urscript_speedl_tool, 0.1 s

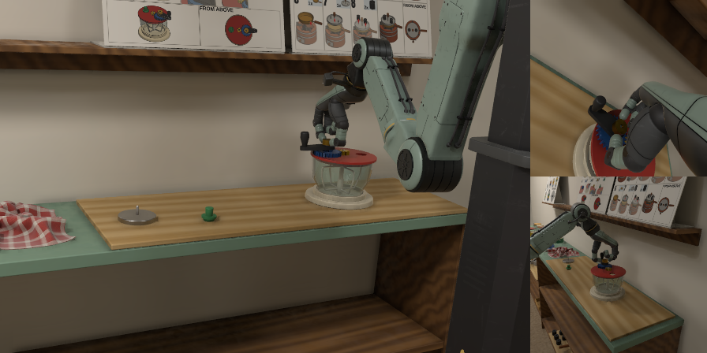R 178 333 1600, 1 100 0, -38 0 93, 19, tips 22 30 129, 23 83 131, 8 52 89, -13 48 79. Camera 1303, 2 25 97, 100 -7 0

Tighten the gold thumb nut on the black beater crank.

speedl(in_tool([0.003, 0.003, 0.001, 0.06, -0.03, -1.50]), a=5)
rq_move(225)
set_thumb([0.000, 0.030, 0.000])
set_index([0.010, -0.030, 0.000])
set_middle([0.000, 0.000, 0.000])
set_ring([0.000, 0.000, 0.000])
